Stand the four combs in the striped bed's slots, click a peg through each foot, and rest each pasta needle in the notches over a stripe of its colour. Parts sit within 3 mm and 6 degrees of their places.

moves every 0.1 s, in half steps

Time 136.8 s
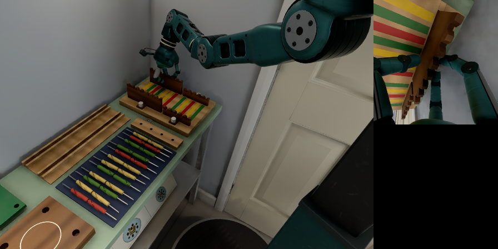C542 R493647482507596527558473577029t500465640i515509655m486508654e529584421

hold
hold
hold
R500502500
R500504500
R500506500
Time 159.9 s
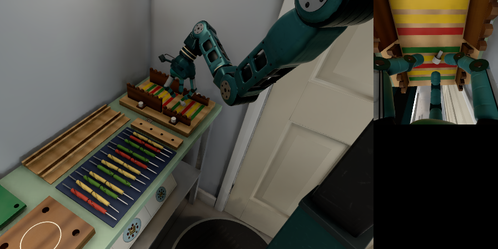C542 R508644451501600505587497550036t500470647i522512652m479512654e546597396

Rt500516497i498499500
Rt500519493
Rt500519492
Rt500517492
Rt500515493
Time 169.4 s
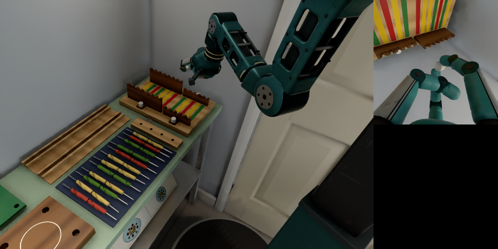C542 R513616447459567562463426556025t500529606i515508655m486508655e558575363

R492506491492510511500
R488512486487516518500
R485514484482520521500
R483514482479522524500
R483514482478524526500
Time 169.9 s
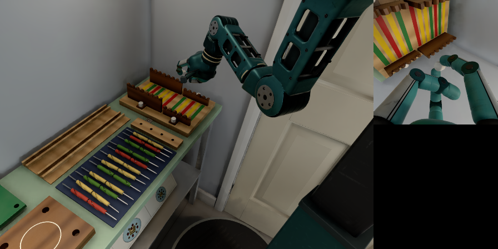C542 R510619444458568559483429569025t500529606i515508655m486508655e559575362

R484514481480524527500
R485512484479524524500
R485512484479524524500
R485510484479524524500
R486512482478524526500
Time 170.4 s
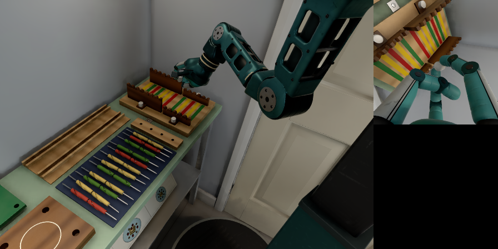C542 R506622439455570556517445582025t500529606i515508655m486508655e560576360

R485512484478524526500
R486512485478526523500
R486512485478524523500
R485512484478524523500
R484510485478524523500
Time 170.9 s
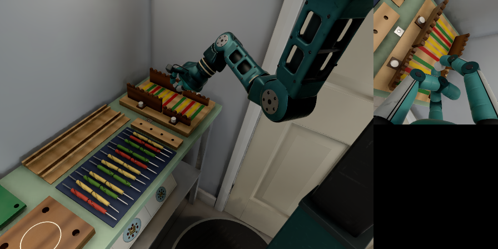C542 R502626435452571552545469584025t500529606i515508655m486508655e561576358

R485510486478526523500
R488512486478526523500
R486512485478526523500
R486512485478524523500
R488512486476524522500
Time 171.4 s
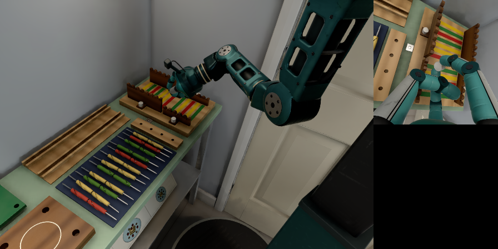C542 R498629431450571548566496575025t500529606i515508655m486508655e562576355

R490512487477526520500
R488510486477526520500
R486510485476526522500
R486512485476526522500
R485512484477526520500
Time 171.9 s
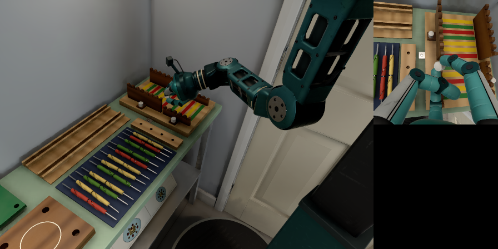C542 R495631428448572545579521557025t500529606i515508655m486508655e563576353

R486512482476524519500
R488510483476524519500
R488512486476526519500
R486512485476526519500
R486512485476526519500
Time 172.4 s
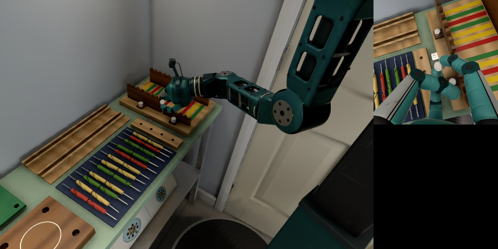C542 R491635423445573541583547528025t500529606i515508655m486508655e564575350

R485512486476526519500
R485514486474526518500
R485514486474526518500
R484514485474526518500
R482514484474526518500
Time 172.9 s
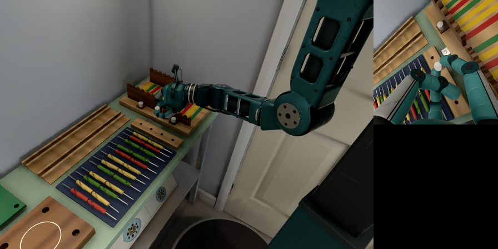C542 R488638420443573537579562499025t500529606i515508655m486508655e566575349

R483514482474526518500
R486516482475526516500
R488518483475526516500
R491522486478524513500
R493528492483516510500
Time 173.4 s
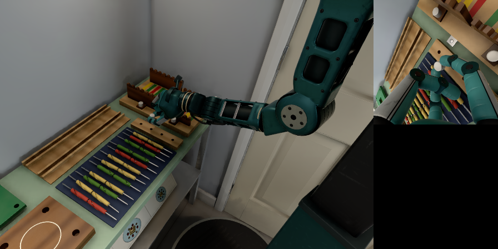C542 R484643415441573534565568466025t500529606i515508655m486508655e567575350

R494532495491510506500
R496520499
hold
R500500500
hold
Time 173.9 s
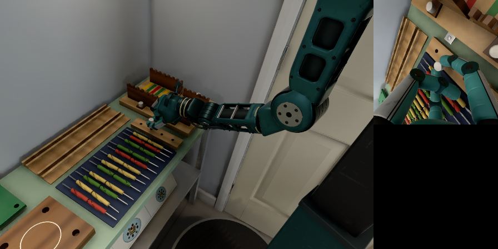C542 R483647415440573534563569463025t500529606i515508655m486508655e565575353

hold
R500506500
R500512500
R500514500
R500512500
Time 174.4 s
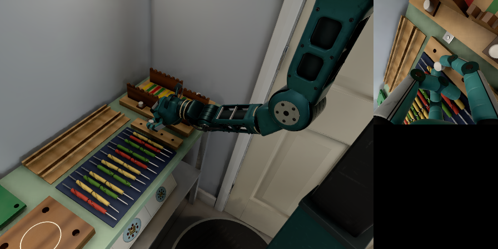C542 R483649415440573534562569463025t500529606i515508655m486508655e564576354

R500512500
R501510498
R500508500
R500506500
R500504500
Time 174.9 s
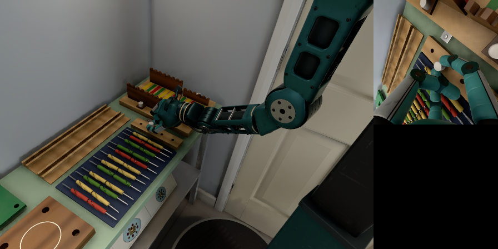C542 R483651415440573534562569463025t500529606i515508655m486508655e563576355

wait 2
R500500500
hold
R500504500
R500506500
R500508500
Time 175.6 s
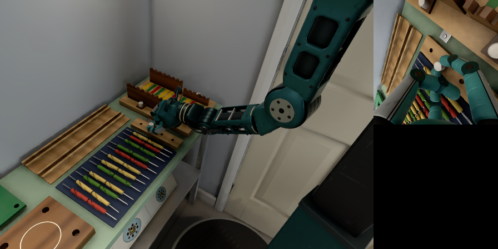C542 R484652414440573534563568463025t500529606i515508655m486508655e562576356

R499506502
hold
hold
R500500500
hold
hold
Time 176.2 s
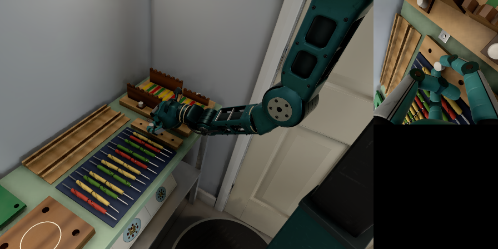C542 R484653415440573534563569463025t500529606i515508655m486508655e562576356

hold
Ri508504500m492504500
Ri507504499m493504499
Rm493504499
Ri507504500m493504500
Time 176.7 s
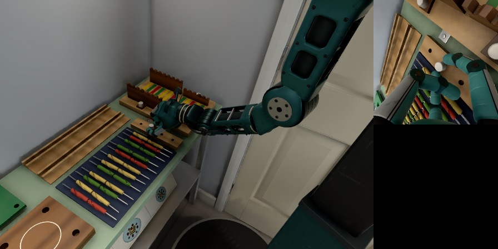C542 R483653415440573534563569463035t500529606i521512654m479512654e562576356

Ri504502500m496502500
Ri502501499m498501499
hold
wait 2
R500488500
R498474499
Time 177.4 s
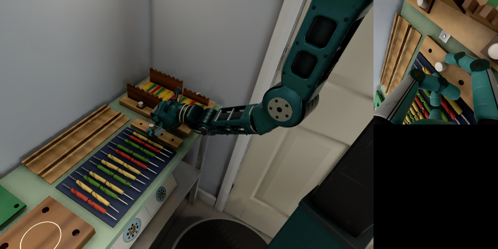C542 R483652415440573534563569463039t500529606i524514653m476514653e562576356

R498464499
R500460500
R500462500499500502500
R502468501
R502480501
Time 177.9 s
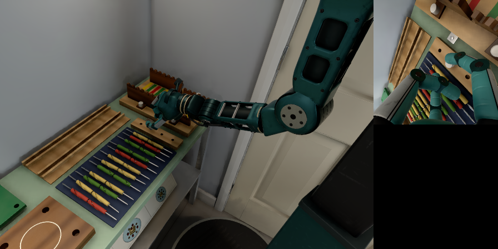C542 R483644414440573533562569462039t500529606i524514653m476514653e567575351

hold
hold
hold
hold
R497492498504496495500t500490511i498499490m502499490
R497486498507490488500t500463526i505503487m495503487
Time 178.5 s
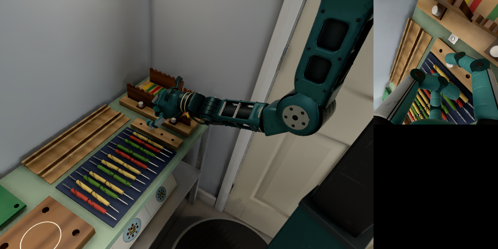C542 R483642415440573533563568463036t500527608i522513651m478513651e568575350

R497488498514482478500t500439532i508505490m492505490
R497494498517476470500
R495498496517472468500i505503499
R496500499517470468500t500489502
R497504498517468465500
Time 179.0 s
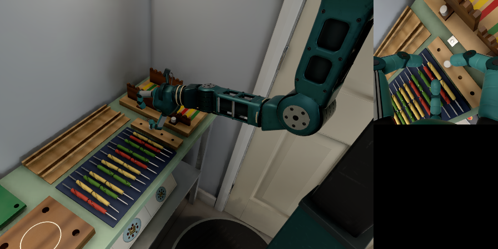C542 R482640414452581533583554487052t500466640i530517640m470518641e568575350

R497504498517464460500
R497502498517460458500
R498502499515458456500
R498504499513458457500
R497504498510458457500
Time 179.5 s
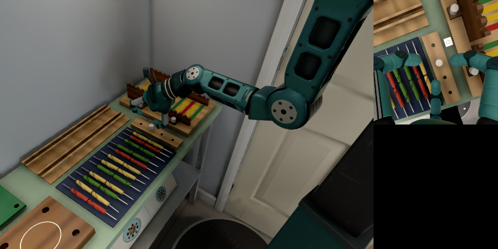C542 R482641413472590532595521525054t500465641i531518640m469518641e562576356

R497504498507456458500
R497504498505456456500
R496506499504456458500
R496504499501456458500
R496504499497458460500
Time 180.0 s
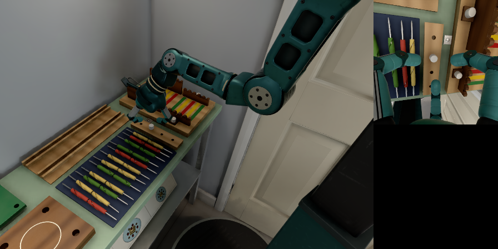C542 R482643413495595531579485560054t500465641i531518640m469518641e550575365

R496504499497462465500
R497508500496470472500
R498514499496480482500
R501514498497490490500
R501508498
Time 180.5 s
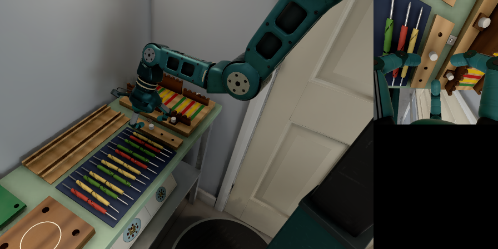C542 R482645412508595529559472576054t500465641i531518640m469518641e540572372

R500502500
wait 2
R500500500
hold
R500502500
hold
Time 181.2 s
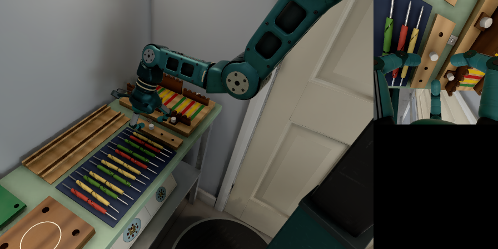C542 R482646412508595529558472576054t500465641i531518640m469518641e540572372

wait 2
Ri494496503m506496503
hold
Ri494496503m506496503
Ri494496503m506496503
Ri494496502m506496502
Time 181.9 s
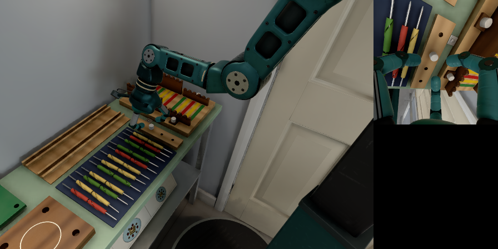C542 R482646412508595529558472576044t500465641i524514644m476514645e540572372

Ri494496502m506496502
Ri496498503m503498503
Ri499500503m500500503
Ri502501504m498501504
Ri504502504m497502504
Ri504502504m497502503
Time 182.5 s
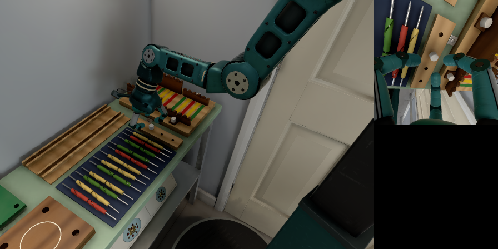C542 R482646412508595529558472576041t500465641i522513651m478513652e540572372

hold
R500502500
R502514501500498500500
R502526501
R502534501
R501536498
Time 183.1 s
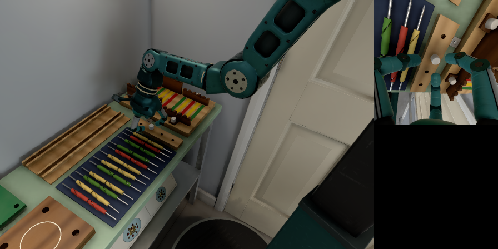C542 R482650412508595529557472577043t500465641i524514653m477513652e539571373

R501532498
R500524500
R500512500
hold
hold
